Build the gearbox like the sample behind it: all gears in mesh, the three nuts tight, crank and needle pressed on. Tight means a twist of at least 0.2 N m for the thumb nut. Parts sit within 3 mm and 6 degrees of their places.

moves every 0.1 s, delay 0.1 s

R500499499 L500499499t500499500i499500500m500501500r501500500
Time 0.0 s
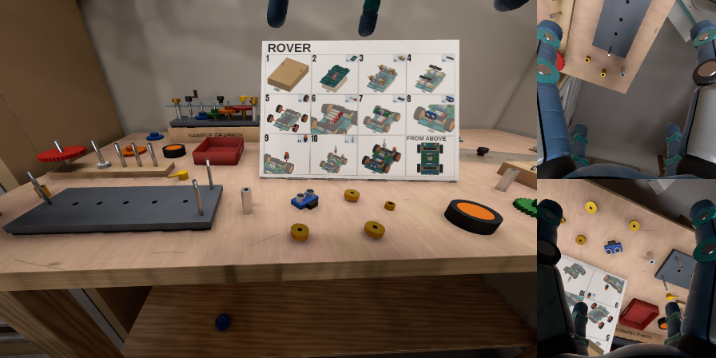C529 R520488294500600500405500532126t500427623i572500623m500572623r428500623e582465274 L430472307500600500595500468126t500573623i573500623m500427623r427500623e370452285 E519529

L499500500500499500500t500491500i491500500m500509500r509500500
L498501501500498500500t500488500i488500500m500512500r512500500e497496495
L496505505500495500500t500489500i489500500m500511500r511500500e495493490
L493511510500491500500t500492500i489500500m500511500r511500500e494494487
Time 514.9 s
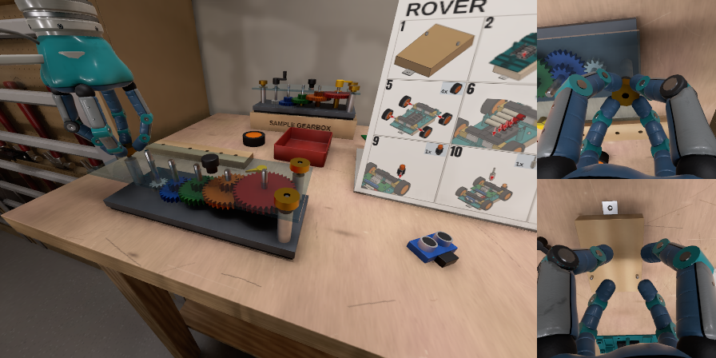C532 R661514239500600500457500590037t500475623i526500623m500525623r475500623e633457173 L446527315501600500407501464018t500513623i515500623m500482623r483500623e376457304 E526533

Lt499483490i478498487m496526484r524498486
Lt499487493i483499491m498520489r519499490
Lt500495498i494499497m499507497r507499497
Lt500501500i501500500m500499500r499500500
Lt500502500i502500500m500498500r498500500
Lt500503500i503500500m500498500r497500500
Lt500504500i504500500m500497500r497500500
Lt500507500i506500500m500495499r494500500
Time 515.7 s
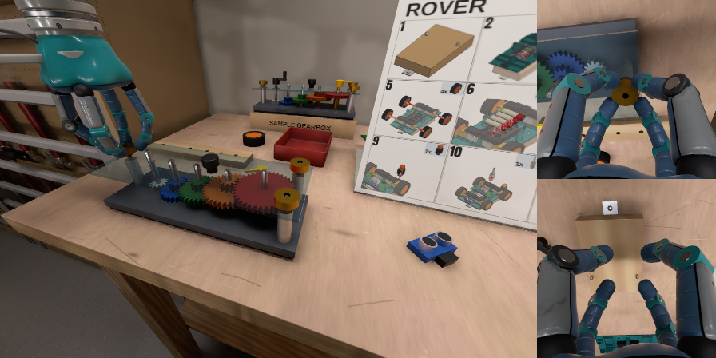C532 R661514239500600500457500590037t500475623i526500623m500525623r475500623e633457173 L446526315501600500407501464024t500516624i517500623m500479624r480500623e376456304 E526533

Lr497500499
Lm500499499
Lm500501500
hold
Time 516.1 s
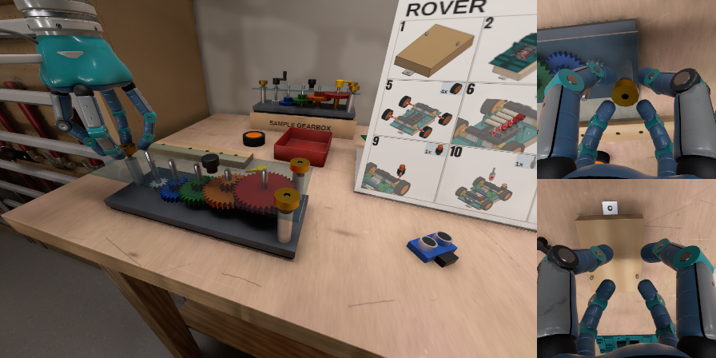C532 R661514239500600500457500590037t500475623i526500623m500525623r475500623e633457173 L446527315501600500407501464034t500523624i523500623m500476623r477500622e376456304 E526533

hold
Lr500500501
L501497500
L501495500
L501494500
L501494500501498500500
L501496500500488500500
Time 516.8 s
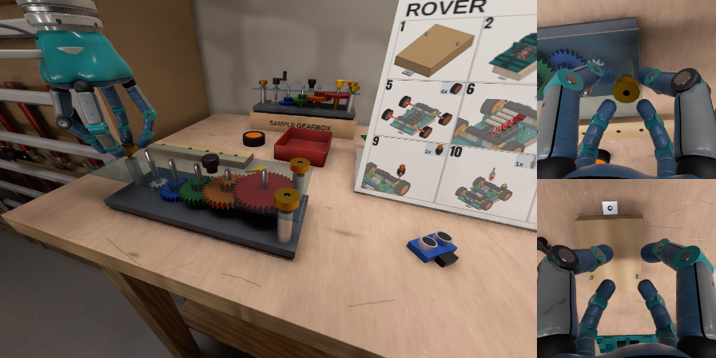C532 R661514239500600500457500590037t500475623i526500623m500525623r475500623e633457173 L446525315501600500407501464033t500523624i523500623m500476623r476500623e376456304 E526533

L500498500500476500500
L499499500500462500500
L499499500500452499500
L500498500499448499500e500497500
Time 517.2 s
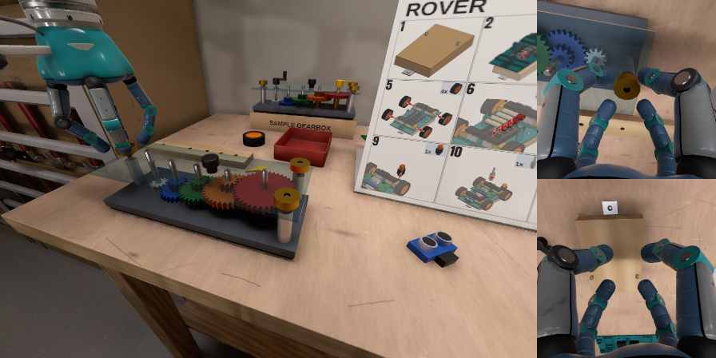C532 R661514239500600500457500590037t500475623i526500623m500525623r475500623e633457173 L446525316501600501424501434033t500523624i523500623m500476623r476500623e376456304 E526533

L500498499499447500500e501496501
L500499499500447500500
L499499499500447499500
L499498499500447499500
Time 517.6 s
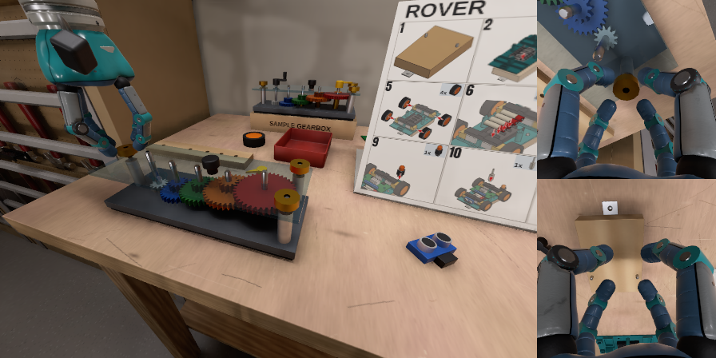C532 R661514239500600500457500590037t500475623i526500623m500525623r475500623e633457173 L447525315501600501494501400033t500523624i523500623m500476623r476500623e376456304 E526533

L499498499499447500500
L500498500499448500500
L500498500500447499500
L499498499500447499500
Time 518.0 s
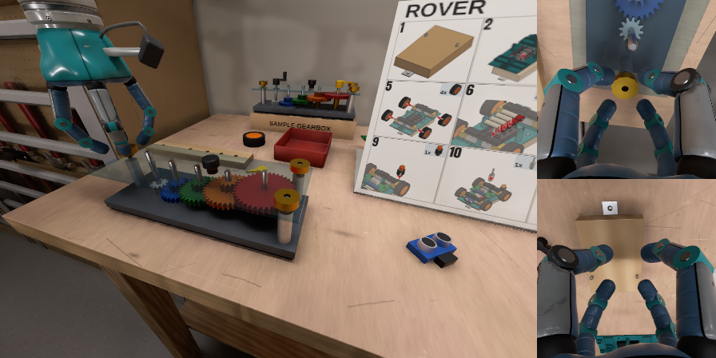C532 R661514239500600500457500590037t500475623i526500623m500525623r475500623e633457173 L446525315501600500567500425033t500523624i523500623m500476623r476500623e376456304 E526533

L499498499500447500500
L500499500500447500500e501498501
L500499500500447500500e501497501
L500498499500447499500
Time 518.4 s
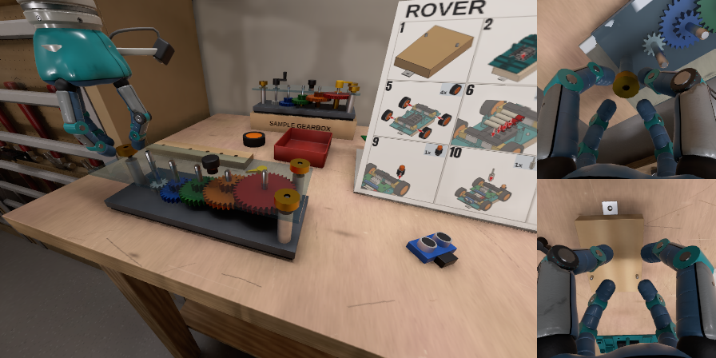C532 R661514239500600500457500590037t500475623i526500623m500525623r475500623e633457173 L446525315501600501600499496033t500523624i523500623m500476623r476500623e376456304 E526533

L500499499499447499500
L500499500499447499500
L500498500500448500500
L500497500500448500500
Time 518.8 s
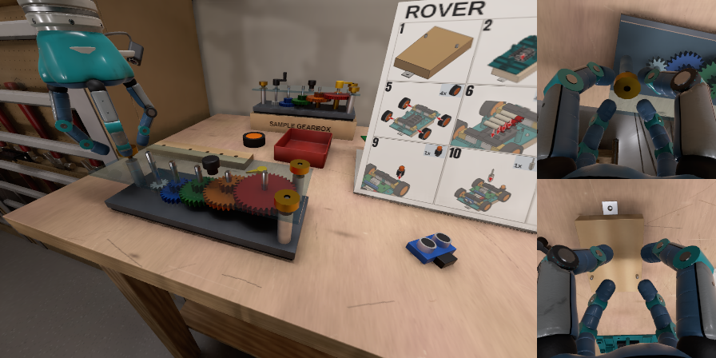C532 R661514239500600500457500590037t500475623i526500623m500525623r475500623e633457173 L446526315501600501573499569033t500523624i523500623m500476623r476500623e376456304 E526533

L500498499500447500500
L499499499499447500500
L500499500499447499500e501497499
L500498500500447499500
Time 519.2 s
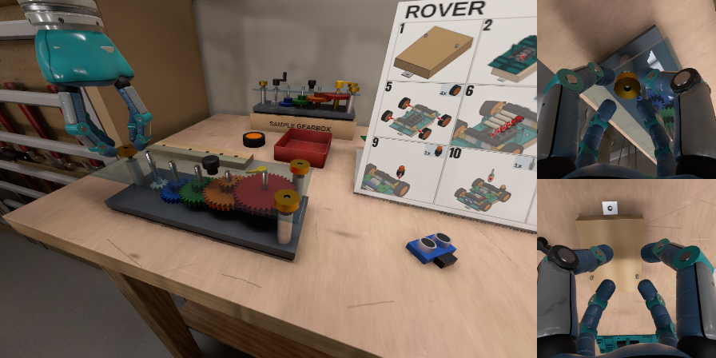C532 R661514239500600500457500590037t500475623i526500623m500525623r475500623e633457173 L446525315500600500502499600033t500523624i523500623m500476623r476500623e376457304 E526533

L500498499500449500500
L500498499500457500500
L500498500500468500500
L500498500500482500500
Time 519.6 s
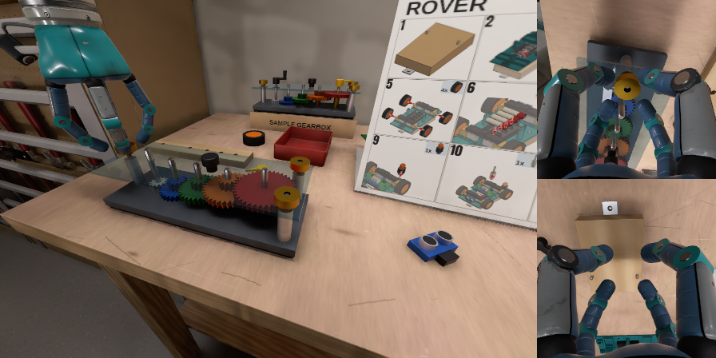C533 R662514238500600500457500590037t500475623i526500623m500525623r475500623e634457171 L447525314501600501435500576033t500523624i523500623m500476623r476500623e377456303 E526533

hold
L500500499
L500502499
L500503499
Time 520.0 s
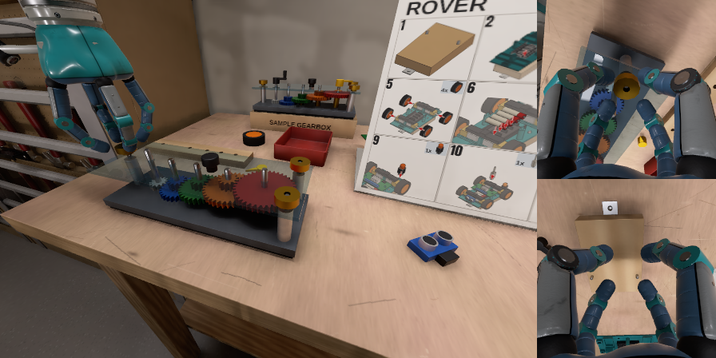C533 R662512239500600500457500590037t500475623i526500623m500525623r475500623e634455172 L447523315500600501423500564033t500523624i523500623m500476623r476500623e377454303 E526533

L500502499
hold
hold
L499499499
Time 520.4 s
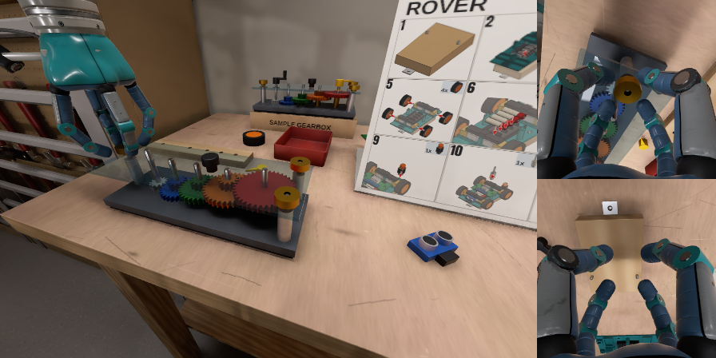C533 R662512239500600500457500590037t500475623i526500623m500525623r475500623e634455172 L447525314500600501423500564033t500523624i523500623m500476623r476500623e377455304 E526533

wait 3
Lt500494500i495500500m500505500r506500500
L499499501
Lt500494500m500505500r506500500
Lt500494500i495500500m500505500r506500500
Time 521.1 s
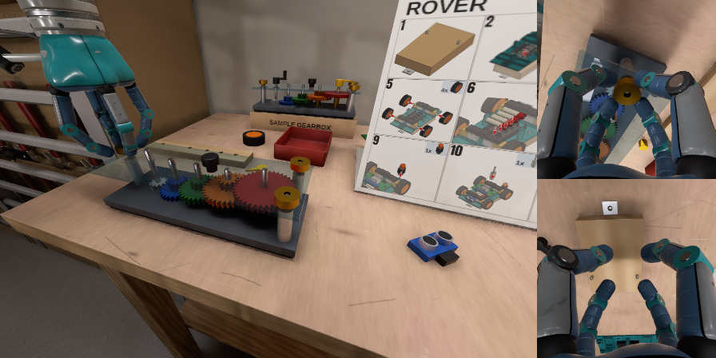C533 R662512239500600500457500590037t500475623i526500623m500525623r475500623e634455172 L447525315500600501423500564025t500518624i520500623m500480623r481500624e377455303 E526533

L500498499t500499499i495500500m500505500r501500499
Li497500500m500500499
Lt500492496i493500496m500508496r510500495
Lt500486494i487500493m500515492r518500492
Lt500487495i487500493
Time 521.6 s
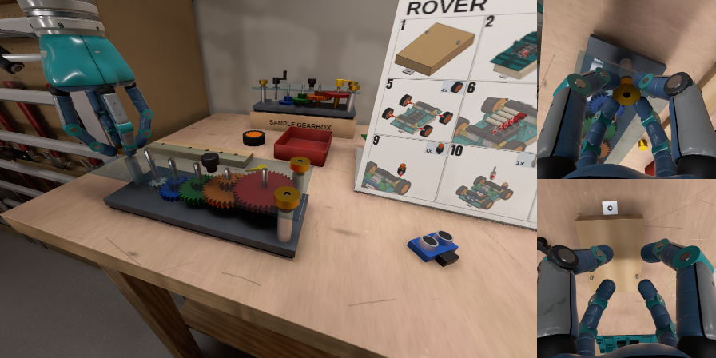C533 R662512239500600500457500590037t500475623i526500623m500525623r475500623e634455172 L447525315500600501423500564021t500516623i517500623m500482623r482500623e377455303 E526533

L500498499500502500500t500489495r516500493
L500497499500511500500
L500497499500521500500
L499497499500533500500t500488494i486500493m500516493r517500492
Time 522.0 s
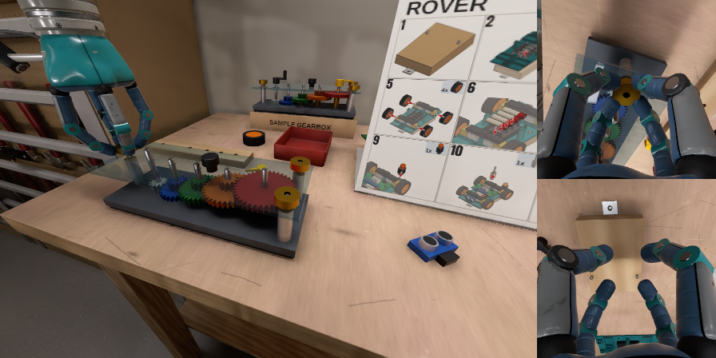C533 R662512239500600500457500590037t500475623i526500623m500525623r475500623e634455172 L447525315500600501431500573020t500515623i516500623m500482623r483500623e377455303 E526533

L499497499500541500500t500487494i485500492m500517492r518500491
L499498499500545500500t500486493i483500491m500519491r520500490
L499498499500546500500t500485492i482500490m500520489r521500488
L499497499501546501500e501496500
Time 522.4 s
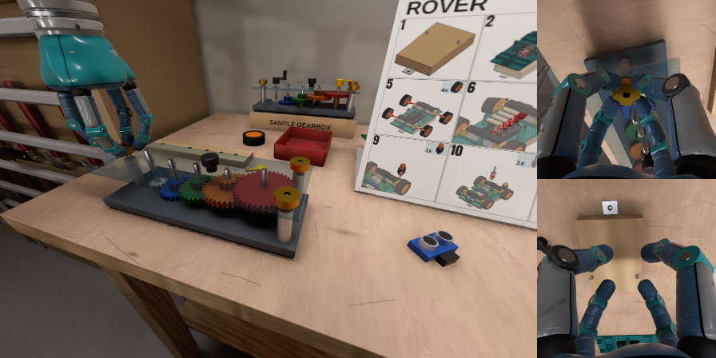C533 R662512239500600500457500590037t500475623i526500623m500525623r475500623e634455172 L447525315501600501486500599019t500515624i516500623m500483623r483500623e377455303 E526533

L499497500501546501500
L499497500501546501500
L498497499500546500500
L498497499500546500500
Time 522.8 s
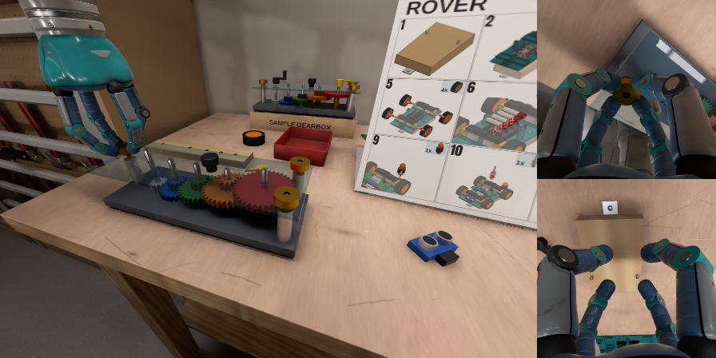C533 R662514238500600500457500590037t500475623i526500623m500525623r475500623e634457171 L447527315501600501552499585019t500515624i516500623m500483623r483500623e377456303 E526533

L498497499501546501500
L498497499501546501500
L498497499501546501500
L498497499501545501500
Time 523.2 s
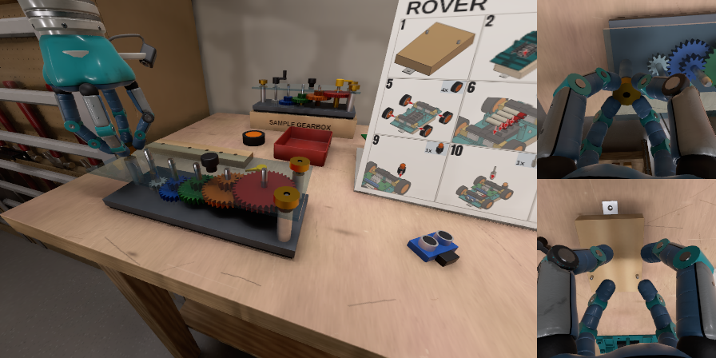C533 R662514238500600500457500590037t500475623i526500623m500525623r475500623e634457171 L447527315501600501595499532019t500515624i516500623m500483623r483500623e377457303 E526533

L498498499501545501500e500496500
L498498499500546501500m499519490r520501489
L498497499500546501500
L497497499500546500500
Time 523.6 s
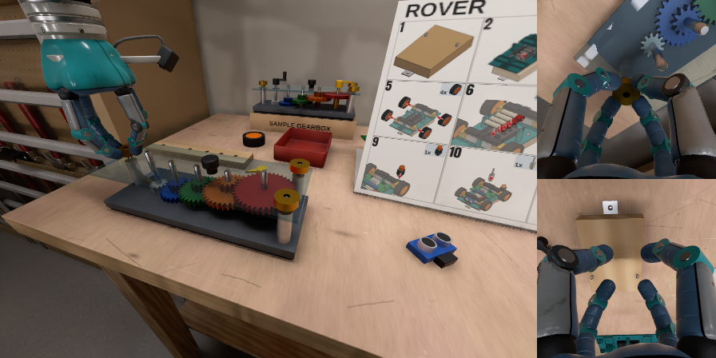C533 R663515240500600500457500590037t500475623i526500623m500525623r475500623e635458173 L448529315501600501594499465019t500515624i516500623m500483623r484500623e378458304 E526533

L497497499501546500500
L497497500501546501500
L498497500501546501500
L498497500501546501500
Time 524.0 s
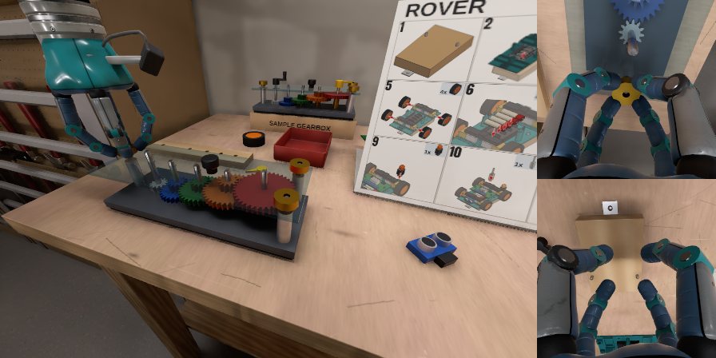C533 R663515240500600500457500590037t500475623i526500623m500525623r475500623e635458173 L448528315501600501549500413019t500515624i516500623m500483623r484500623e378458304 E526533

L498498500501545501500
L498497500501545501500
L498497501501546500500e500496498
L498497501500546500500e500496499
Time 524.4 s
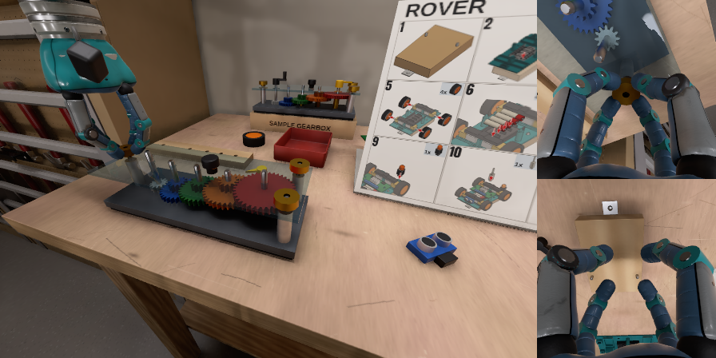C533 R663515240500600500457500590037t500475623i526500623m500525623r475500623e635458173 L448529315501600501483501401019t500515623i516500623m500483623r484500623e378459304 E526533

L499497501501546501500e500498500
L499497501501546501500
L499497501501544500500
L499497501501537500500
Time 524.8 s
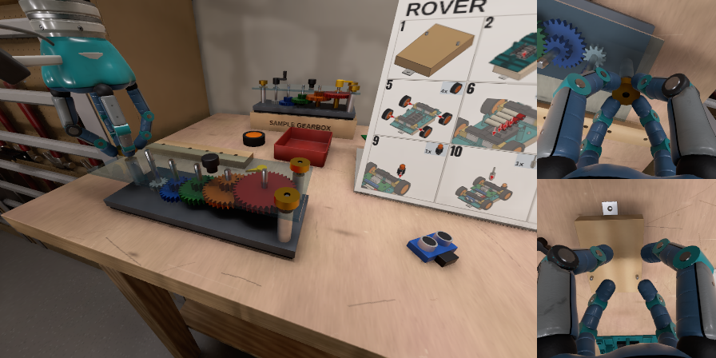C532 R661514239500600500457500590037t500475623i526500623m500525623r475500623e633457173 L446527316501600500424501435019t500515623i516500623m500483623r484500623e376456304 E526533

L499497501501528500500i481501489m499519489r520501490
L499497501500515500500
L499497501500505500500
hold
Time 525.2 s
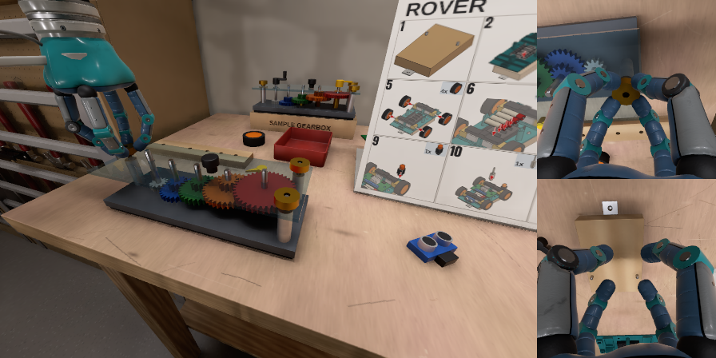C533 R663515240500600500457500590037t500475623i526500623m500525623r475500623e635458173 L448528315501600500407501464019t500515623i516500623m500483623r484500623e378458304 E526533

hold
Lt500492496i490501495m499510495r510501495
Lt500501500i499500500m500501500r501500500
Lt500502500i501500500m500499500r499500500
Lt500503500i502500500m500498500r497500500
Lt500503499i503500499m500497499r496500499
Lt500506499i505500499m500494499r494500499
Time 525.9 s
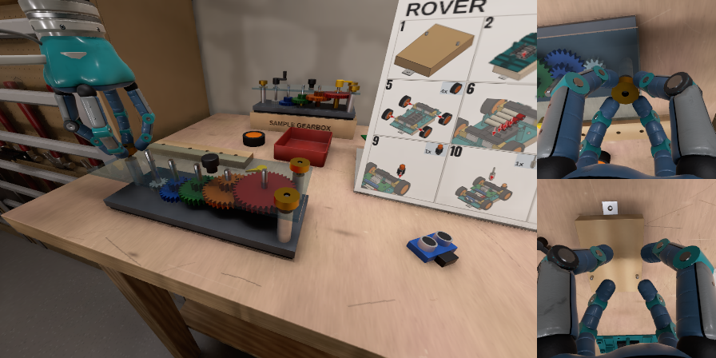C533 R663515240500600500457500590037t500475623i526500623m500525623r475500623e635458173 L448528316501600500407501464024t500518624i519500624m500481624r482500624e378458304 E526533

L500498499t500505500i506500500m500496500
Lt500503500i503500500m500498500r497500500
Li500500501
Li499500500
